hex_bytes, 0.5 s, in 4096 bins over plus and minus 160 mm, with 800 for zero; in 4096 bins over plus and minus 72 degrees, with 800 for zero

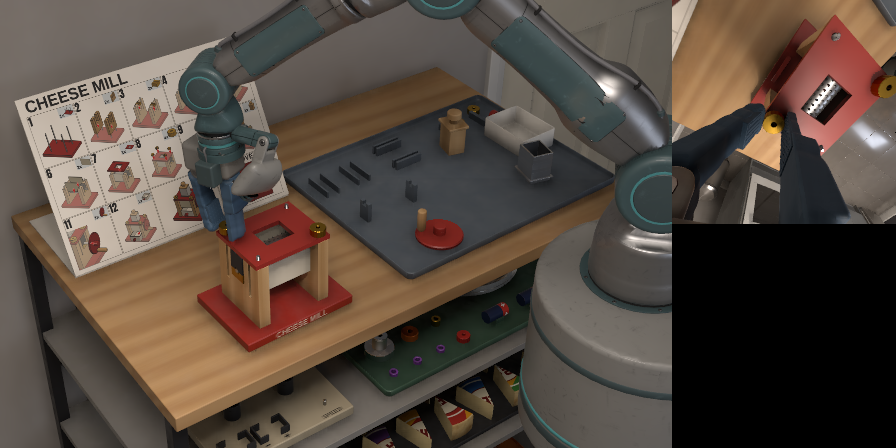R -148 1012 1371, 9 99 -6, 83 -10 -55, 25. Base. Camera 1165, 0 59 81, 100 -1 0

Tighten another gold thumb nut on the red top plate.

7B37DE7FB7FE7A3B67D40800800800
